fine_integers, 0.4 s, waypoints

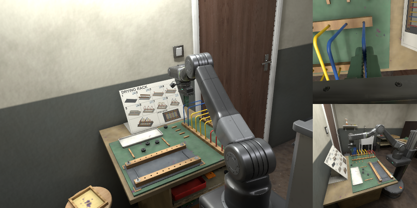R 748 -187 159, -1 0 -100, 100 -1 -1, 5. Base. Camera -362 469 690, 86 -35 -37, -41 -91 -10
74802,-18661,15864,-22295,-22115,107,477,0,0,0

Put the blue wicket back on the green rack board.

74797,-18652,15862,-22303,-22120,120,1977,8,2,2
